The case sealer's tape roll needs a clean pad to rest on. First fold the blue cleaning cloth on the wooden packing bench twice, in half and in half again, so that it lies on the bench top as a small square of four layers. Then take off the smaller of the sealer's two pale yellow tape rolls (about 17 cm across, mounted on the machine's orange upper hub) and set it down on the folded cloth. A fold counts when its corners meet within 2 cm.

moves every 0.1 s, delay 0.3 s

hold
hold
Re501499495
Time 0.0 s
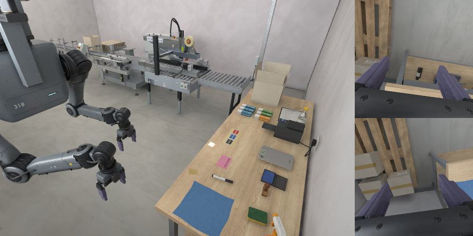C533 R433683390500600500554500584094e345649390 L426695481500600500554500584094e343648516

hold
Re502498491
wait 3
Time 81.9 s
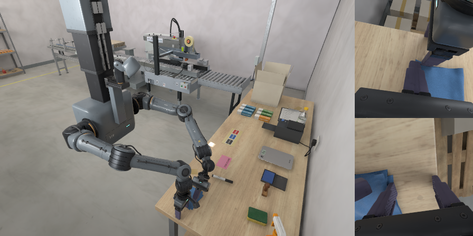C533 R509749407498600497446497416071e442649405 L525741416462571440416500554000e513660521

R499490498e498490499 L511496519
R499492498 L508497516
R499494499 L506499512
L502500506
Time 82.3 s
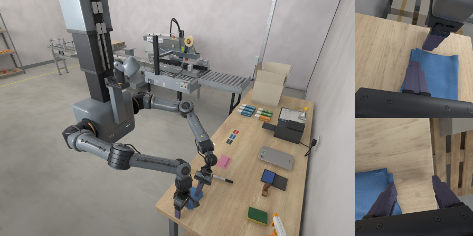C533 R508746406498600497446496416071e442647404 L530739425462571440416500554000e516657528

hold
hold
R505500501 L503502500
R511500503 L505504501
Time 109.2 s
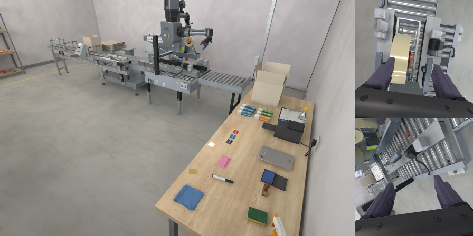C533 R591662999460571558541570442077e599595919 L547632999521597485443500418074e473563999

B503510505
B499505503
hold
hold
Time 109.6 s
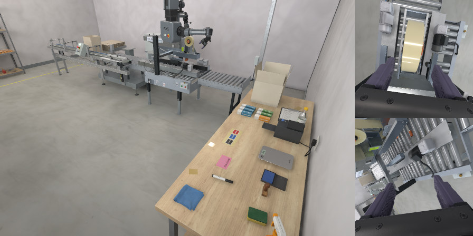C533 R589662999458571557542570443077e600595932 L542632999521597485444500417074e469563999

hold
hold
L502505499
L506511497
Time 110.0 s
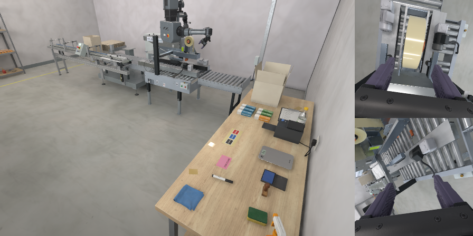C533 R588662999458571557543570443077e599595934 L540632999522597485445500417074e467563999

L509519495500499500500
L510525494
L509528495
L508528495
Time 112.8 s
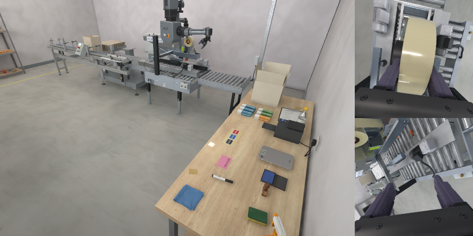C533 R588662999458571557543570443077e599595934 L545655999522597486446500416052e465575999

L486500475498499500500
L494497472496496500500
L502495468494492501500
L509497461490488502500
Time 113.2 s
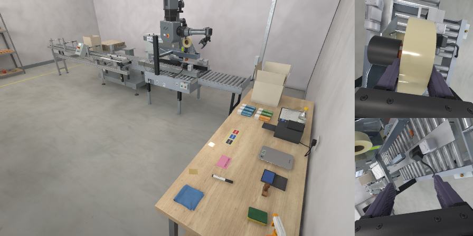C533 R588662999458571557543570443077e599595934 L538656999521597486446500416052e454575999

L514498456488485503500
L517498453486484503500
L519498452486483503500e510505500
L519498452486483503500
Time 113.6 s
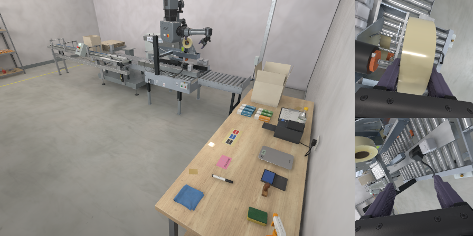C533 R588662999458571557543570443077e599595934 L538656999521596480457491410052e451577999

L519498453486483503500
L519498453486483503500
L519497453486483504500
L519497453485483504500
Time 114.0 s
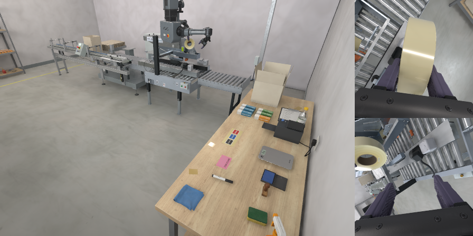C533 R588662999458571557543570443077e599595934 L548656999523591465485467407052e456580999

L519498453485483503500
L519498453485483503500e510513500
L520497453485483503500e513512498
L520497455486484503500e514517499
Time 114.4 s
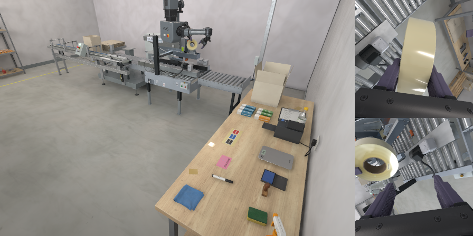C533 R588662999458571557543570443077e599595934 L556657999529584454512449415052e462587999

L517497459487485502500e512517498
L513497470490489502500e510514499
L509497481493493501500e507510497
L506496492496496500500e502505501
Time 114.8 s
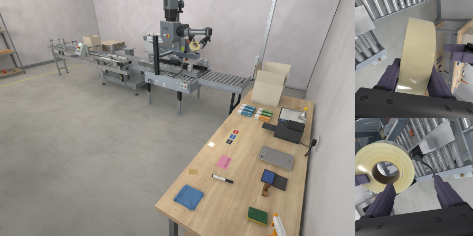C533 R588662999458571557543570443077e599595934 L564657999537576447533436431052e468594999

L502497498e499501500
hold
hold
hold
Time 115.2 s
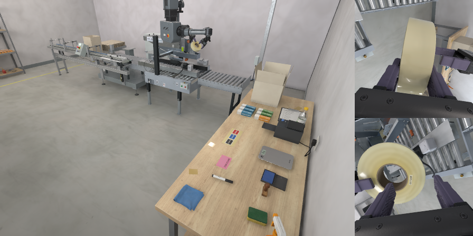C533 R588662999458571557543570443077e599595934 L568657999542572445543431442052e472598999

B498498499
B496494498
B493489497
B491485496
B488481494
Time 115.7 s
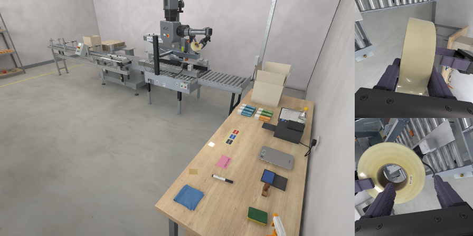C533 R588662999458571557543570443077e599595933 L568657999542572445543431442052e473597999

B485477493
B482473491
B480469490
B478466489
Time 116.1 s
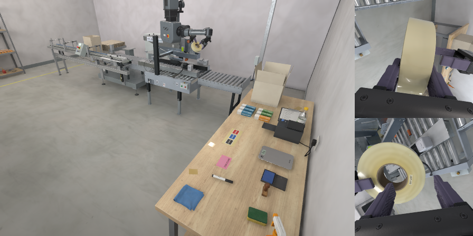C533 R589662999459571557542570443077e599595924 L570657999541572444542431442052e475597999

B476463489
B473459487
B471456486
B470453485
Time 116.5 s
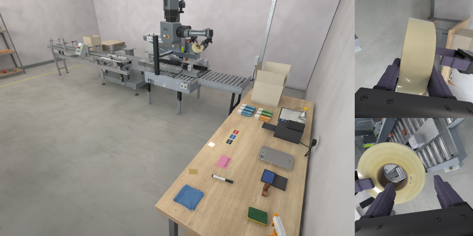C533 R591662999461571559540570441077e597595905 L572657999539572443540431440052e480597999

B468451485
B466449484
B465446483
B463444482
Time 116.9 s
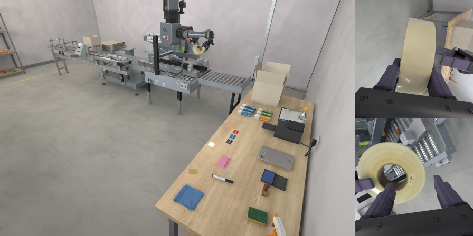C533 R592662985463571560537570440077e594595876 L575657999536572441538431438052e486597999

B462443482
L500498500498500499500 B461442482
B461441482
B461440481
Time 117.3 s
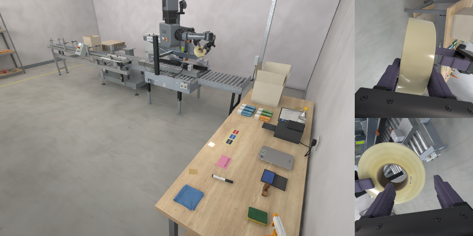C533 R592662950467571562534570438077e588595842 L577657979533572439534431437052e492597999

B460439481
L500497501 B459439481
B460439481
B460440481
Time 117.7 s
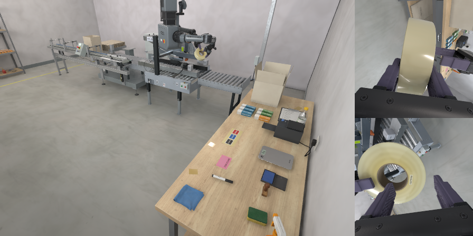C533 R590662911470571564530570436077e580595804 L576657941530572437530430435052e496598999

B461441481
B462442481
B463443482
B463445483
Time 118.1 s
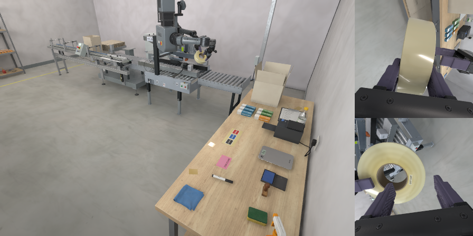C533 R585662872474571566526570434077e569595766 L573657903526572435526430433052e499598999

B464447483
B466449484
B468451485
B470453485
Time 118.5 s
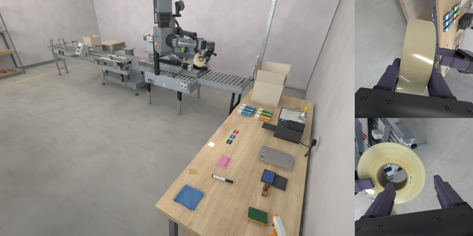C533 R580662840478571567523570433077e556595730 L569657871523572434523430432052e500598970

B472456486
B474460487
B476463488
B478466489
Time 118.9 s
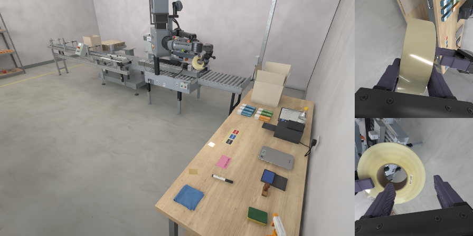C533 R572662805481571568519570432077e544595700 L563657837519572433519430431052e499598942

B480470491
B483474492
B486477493
B488481494
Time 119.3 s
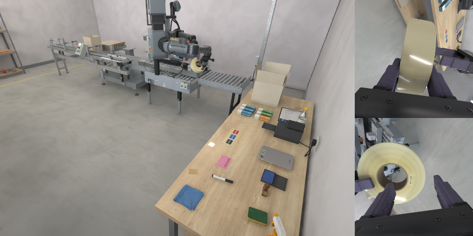C533 R566662783484571568517570431077e533595678 L558657815517572432517430430052e498598921

B490486496
B493490497
B497494498
L501497500
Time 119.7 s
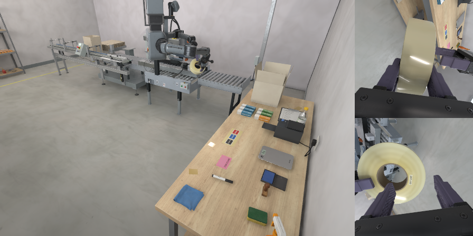C533 R562662770485571569516570431077e527595664 L555657802515572432515430430052e497598909

B500497499
B499493498
B498487497
B497481496
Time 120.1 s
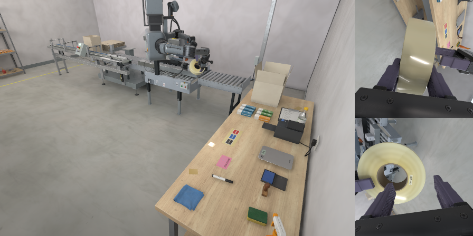C533 R561662767485571569515570431077e525595660 L554657799515572432515430430052e497598905

B496477494
B495473493
B495468492
B495464491
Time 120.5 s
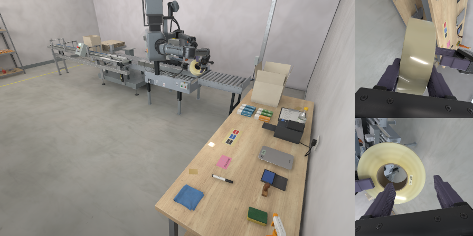C533 R561662759486571569515570431077e524595654 L555657791514572432514430430052e498598899

B494460490
B493456490
B493452489
B492448487
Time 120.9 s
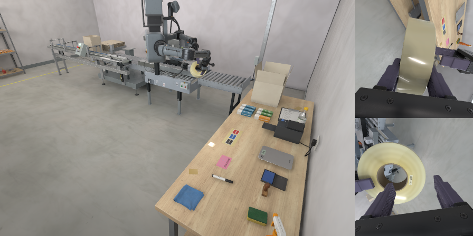C533 R561662744488571569513570430077e522595638 L555657776513572431513430429052e502598884

B491445486
B491442486
B491440485
B490437484
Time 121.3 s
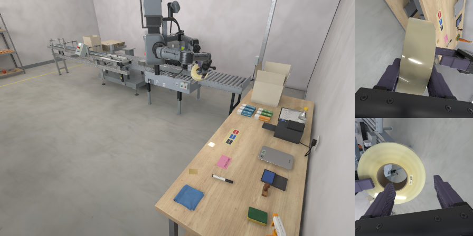C533 R561662719490571570510570430077e518595614 L556657751510572431510430429052e507598860

B490435484
B490433484
B489431483
B489430483
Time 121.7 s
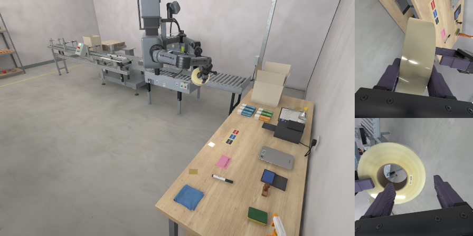C533 R559662681494571570507570429077e511595584 L556657714507572431507430429052e512598830

B488429483
B488428482
B489428482
B489428482
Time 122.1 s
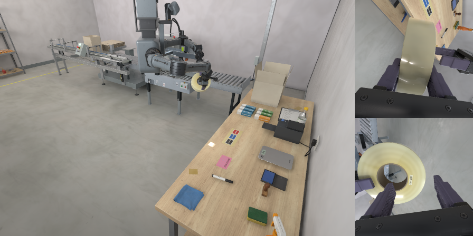C533 R555662644497571570503570429077e502595549 L554657677503572430503430428052e516598795

B489428482
B488429483
B489430483
B489431483
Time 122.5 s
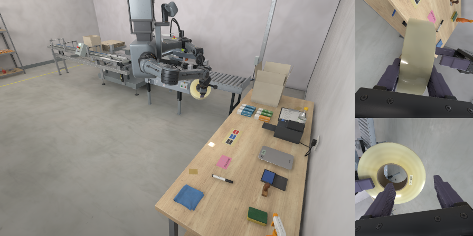C533 R549662605501571570499570429077e491595514 L550657638499572430499430428052e518598759

B489433483
B490435484
B491438485
B491440486
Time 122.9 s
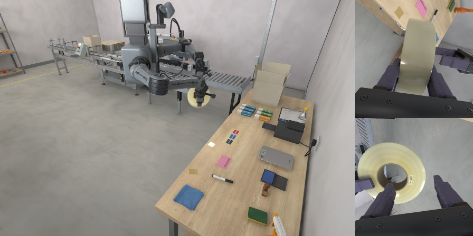C533 R541662568505571570495570429077e478595480 L543657601495572430495430428052e518598723

B491442486
B491446486
B492450487
B493453489
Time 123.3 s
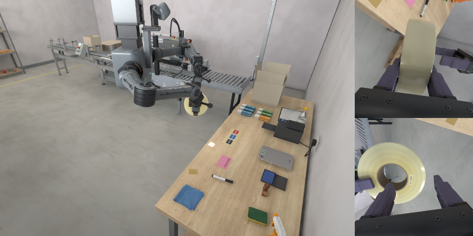C533 R532662536508571570492570429077e465595450 L536657569492572431492430429052e516598691

B493456490
B494460490
B495465491
B495470492
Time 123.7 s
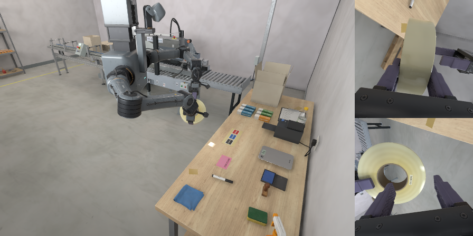C533 R524662511511571570489570430077e453595426 L529657543489572431489430429052e514598665

B496474494
B497478495
B498483496
B498488497
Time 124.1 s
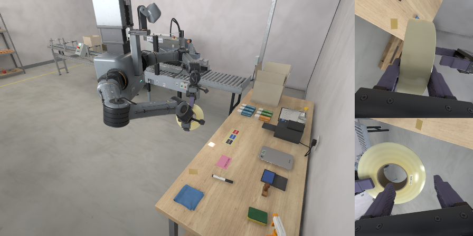C533 R517662493513571569487570430077e444595410 L523657525488572431487430429052e512598647

B499493498
hold
hold
hold
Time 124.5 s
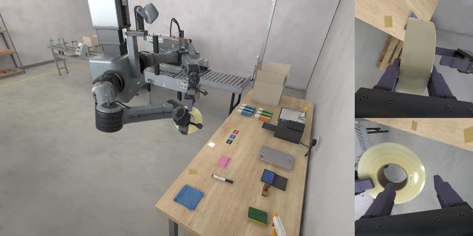C533 R515662486514571569487570430077e440595402 L521657518487572432486430430052e510598638

hold
R500500500 L500500500500500500500
R501504503
R502508507
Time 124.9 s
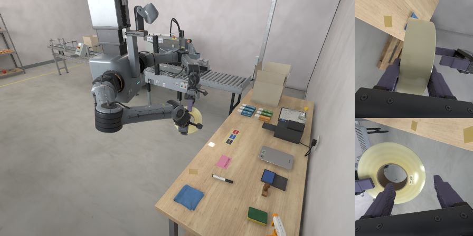C533 R515662485514571569487570430077e439595401 L521657518487572432486430430052e510598637

R503514512501500500500 L501497500
R503520517
R503522519501500500500
R504521519
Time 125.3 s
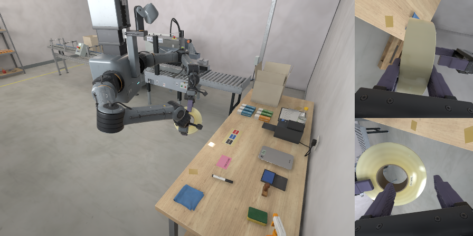C533 R515665488514571569487571430077e441596402 L521657517487573433486431429052e511597637

R504519518
R504517517
R503512512
R502508508
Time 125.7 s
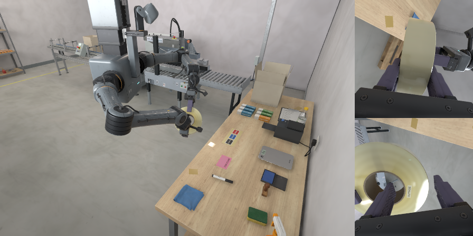C533 R516674496513570570486571431077e447600405 L521657517487573433486431429052e511597636

hold
hold
R501500499500500499460
R501500500500500500460
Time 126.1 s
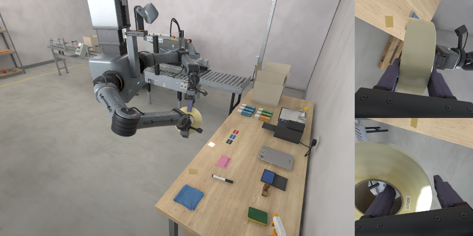C533 R517679501513570570487571431077e452603407 L521657517487573433486431429052e511597636

R500500500500500500460
hold
R500500499500500500465
hold
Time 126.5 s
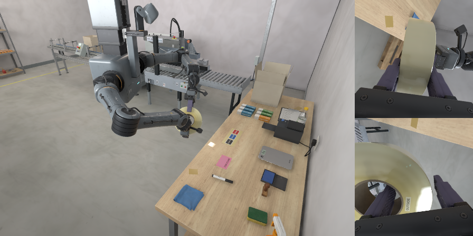C533 R517679501514570570487571431076e452604407 L521657517487573433486431429052e511597636

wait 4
L501498500498500500528
hold
hold
hold
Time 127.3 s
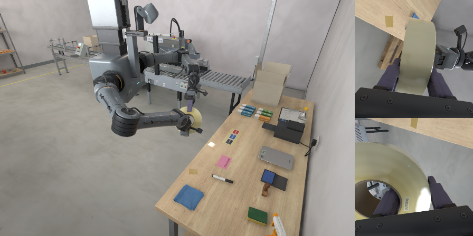C533 R517680501514570570487571431055e452604407 L521657517487573433486431429052e511597637

hold
hold
R501496500
hold
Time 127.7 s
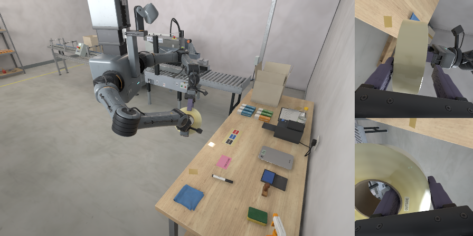C533 R517680501513571569486570430055e453604408 L521656517487572432486430430081e510597637

R500499497
R499505493
R498512485
R496519477501500500500e491502495
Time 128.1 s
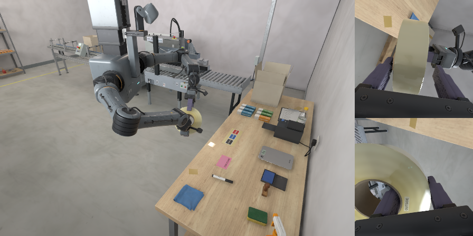C533 R517680501514571569487570430055e453603408 L521657518487572431486430430080e510598637

R496524469498500501500e491502495 L500500499
R497524462493501501500e492501495
R497521456489501502500e494497496
R498519451486500503500e498491499
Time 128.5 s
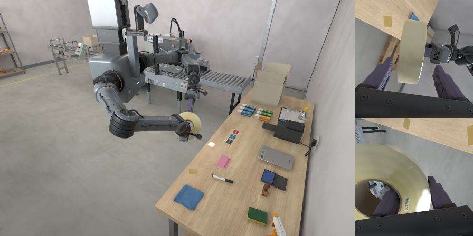C533 R516686495513571569487570430055e450605407 L521657518487572431486430430080e510598637

R498519448485500504500e502490500
R498518448484500504500e503493501
R498517448484500503500e503494501
R498517448484500503500
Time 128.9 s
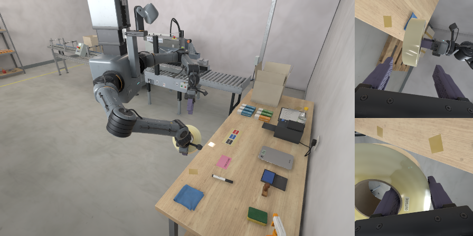C533 R515698473510585552484553417055e449603406 L521657517487572431486430430080e510598637

R498517447483501504500
R499517447483501504500
R499517450485500503500
R499519454487500503500e505511504
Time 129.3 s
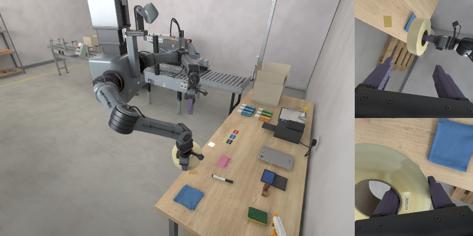C533 R514707450505596528482528406055e451600407 L521657517487572431486430430080e510598637

R499525462490500502500e508514505
R501531473495500501500e509516507
R502535481498500500500
R502537486
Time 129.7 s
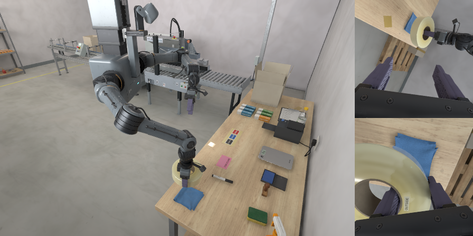C533 R514717428501600504480504402055e455602409 L521657517487572431486430430080e510598637

R502535490
R502530492
R502523496
R501516498
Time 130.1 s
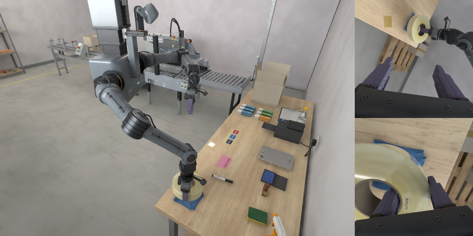C533 R515732421500600499480499402055e460612414 L521657517487572431486430430080e510598637

R501510500
R501505500
R500502499
hold
